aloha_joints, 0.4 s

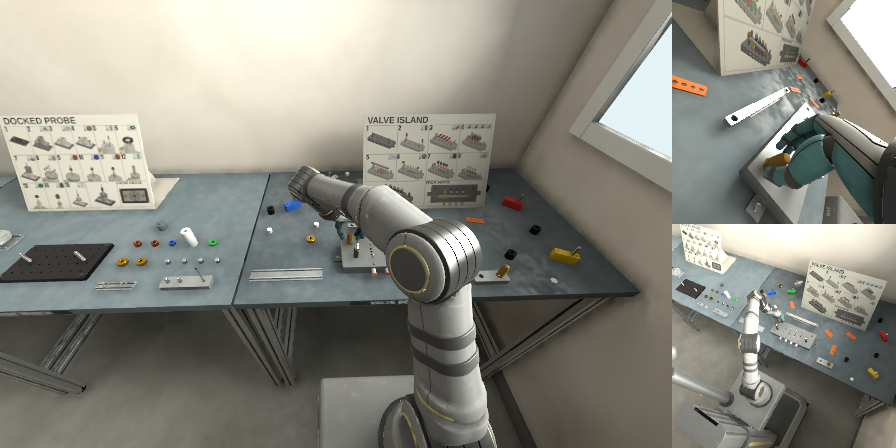R joints -7 28 27 84 -45 91 123, 485 104 60, 0 1 -100, 13 -99 -1, 27, tips 13 20 105, 18 59 105, 3 59 106. Torso joints 425. Base. Camera 22 157 552, 72 -2 -70, -3 -100 0
[-0.124, 0.481, 0.472, 1.461, -0.779, 1.583, 2.152, 0.33, 0.013, 0.020, 0.105, 0.018, 0.059, 0.105, 0.003, 0.059, 0.106, 0.425, 0.000, 0.000, 0.000]

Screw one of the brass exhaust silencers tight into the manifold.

[0.128, 0.090, 0.548, 1.946, -0.732, 0.786, 1.259, 0.33, 0.013, 0.019, 0.105, 0.018, 0.058, 0.105, 0.003, 0.059, 0.106, 0.425, 0.000, 0.000, 0.000]
